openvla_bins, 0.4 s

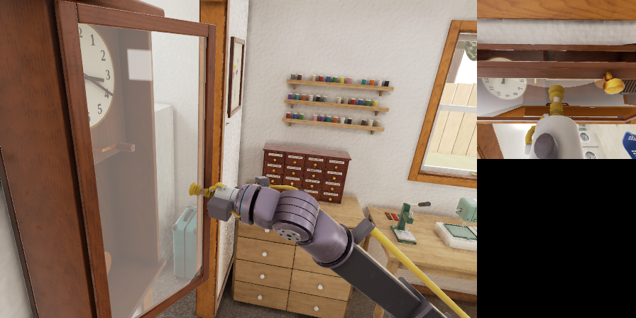R -85 56 541, -92 -18 36, 4 84 54, 40. Camera 1818, 6 -94 -34

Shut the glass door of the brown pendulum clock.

86 117 151 129 101 119 255
